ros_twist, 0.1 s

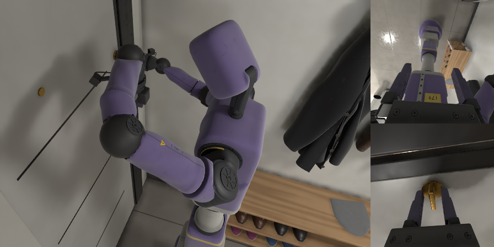R 508 -372 1380, 100 0 0, 0 0 -100, 29. L 285 1 1483, 0 0 -100, 0 -100 0, 68. Camera 34 522 2048, 14 -68 -72, -96 -28 8

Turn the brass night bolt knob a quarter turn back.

right_twist: {linear: {x: 0.000, y: 0.000, z: 0.000}, angular: {x: 0.00, y: 0.00, z: 0.00}}
right_gripper: {position: 0.029}
left_twist: {linear: {x: 0.000, y: 0.000, z: 0.000}, angular: {x: 0.00, y: 0.00, z: 0.00}}
left_gripper: {position: 0.068}
